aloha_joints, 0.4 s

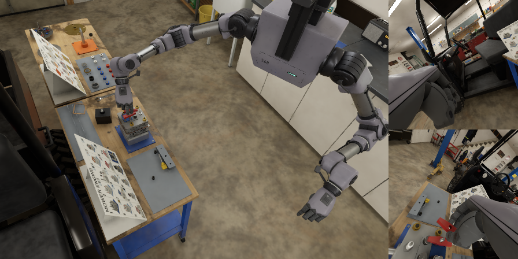R joints 3 59 83 91 -69 -62, 438 -536 250, 1 0 -100, 65 76 1, 13, tips 15 33 124, 22 61 125, 5 60 125, -12 43 56, -28 41 51. L joints -25 42 124 23 -36 24, 436 359 280, 32 -14 -94, -94 9 -34, 0, tips 21 -44 80, 20 -47 125, 5 -44 74, -11 -40 66, -27 -37 60. Torso joints 677. Base. Camera 1036 167 1256, -55 -30 -78, -57 81 9
[-0.429, 0.727, 2.159, 0.399, -0.627, 0.422, 0.00, 0.021, -0.044, 0.080, 0.020, -0.047, 0.125, 0.005, -0.044, 0.074, -0.011, -0.040, 0.066, -0.027, -0.037, 0.060, 0.054, 1.026, 1.457, 1.583, -1.206, -1.076, 0.13, 0.015, 0.033, 0.124, 0.022, 0.061, 0.125, 0.005, 0.060, 0.125, -0.012, 0.043, 0.056, -0.028, 0.041, 0.051, 0.677, 0.000, 0.000, 0.000]

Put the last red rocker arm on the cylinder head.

[-0.429, 0.728, 2.159, 0.400, -0.627, 0.422, 0.00, 0.021, -0.045, 0.081, 0.021, -0.047, 0.125, 0.005, -0.044, 0.074, -0.011, -0.040, 0.066, -0.027, -0.037, 0.060, 0.274, 0.957, 1.166, 1.548, -1.532, -1.474, 0.00, 0.016, 0.042, 0.122, 0.022, 0.057, 0.124, 0.005, 0.056, 0.123, -0.012, 0.043, 0.056, -0.028, 0.041, 0.051, 0.677, 0.000, 0.000, 0.000]
